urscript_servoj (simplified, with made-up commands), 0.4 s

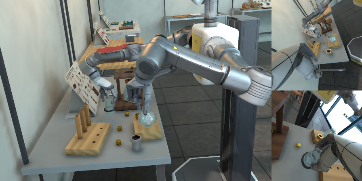R joints 70 26 -54 71 107 -101 -91, 625 -38 129, 0 0 -100, -87 49 0, 45, tips 13 18 134, 26 79 136, 7 79 135, -11 44 63. L joints -7 86 31 109 121 -87 -42, 443 520 314, 0 -1 -100, -45 89 0, 20, tips 14 -25 134, 16 -77 135, 7 -47 80, -11 -44 71. Torso joints 654. Base. Camera 456 1425 727, 1 -94 -35, -100 2 -7
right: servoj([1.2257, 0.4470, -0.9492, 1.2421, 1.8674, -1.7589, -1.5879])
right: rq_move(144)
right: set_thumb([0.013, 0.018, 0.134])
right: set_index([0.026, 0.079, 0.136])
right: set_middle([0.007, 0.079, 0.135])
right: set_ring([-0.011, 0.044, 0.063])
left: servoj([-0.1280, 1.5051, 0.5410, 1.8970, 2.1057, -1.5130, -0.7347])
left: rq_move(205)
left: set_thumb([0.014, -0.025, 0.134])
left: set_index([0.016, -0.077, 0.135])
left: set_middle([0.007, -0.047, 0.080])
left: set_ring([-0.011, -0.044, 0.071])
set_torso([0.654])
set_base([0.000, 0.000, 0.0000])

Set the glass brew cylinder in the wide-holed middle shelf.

right: servoj([1.2375, 0.5261, -0.9301, 1.3674, 1.9274, -1.7328, -1.4575])
right: rq_move(180)
right: set_thumb([0.015, 0.041, 0.130])
right: set_index([0.025, 0.068, 0.133])
right: set_middle([0.007, 0.068, 0.132])
right: set_ring([-0.011, 0.046, 0.061])
left: servoj([-0.1301, 1.5039, 0.5433, 1.8992, 2.1048, -1.5128, -0.7340])
left: set_index([0.016, -0.076, 0.135])
set_base([0.000, 0.000, -0.0002])
